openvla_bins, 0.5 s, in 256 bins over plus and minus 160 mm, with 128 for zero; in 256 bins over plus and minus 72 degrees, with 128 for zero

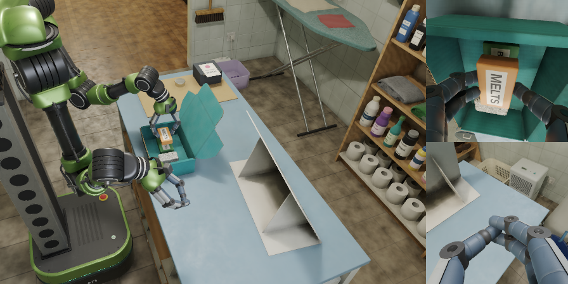R -81 167 952, 67 69 27, -37 63 -69, 0, tips 0 -2 144, 12 -2 143, -12 -2 143. L -194 -37 1396, -7 90 43, 94 -8 33, 39, tips 0 27 144, 12 -29 146, -12 -29 146. Base. Camera 1025, 6 -72 -69

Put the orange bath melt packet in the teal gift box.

128 128 128 128 128 128 0 128 128 128 128 128 128 128 128 128 128 137 136 128 128 128 84 128 154 138 128 106 134 128 106 134 128 128 128
